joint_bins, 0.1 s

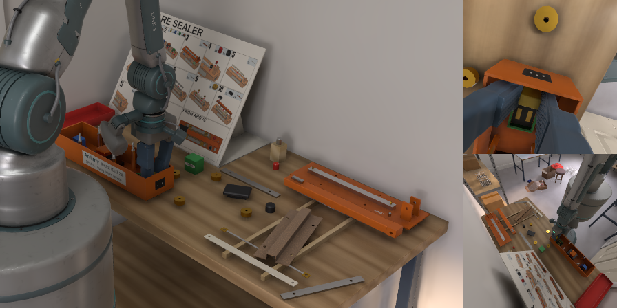R joints -25 44 125 16 10 -89, 412 190 37, -1 5 -100, -99 -15 0, 20. Torso joints 255. Base. Camera -418 -1043 895, 58 67 -47, 77 -64 4

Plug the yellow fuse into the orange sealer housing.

128 127 128 127 129 128 32 128 128 128 128
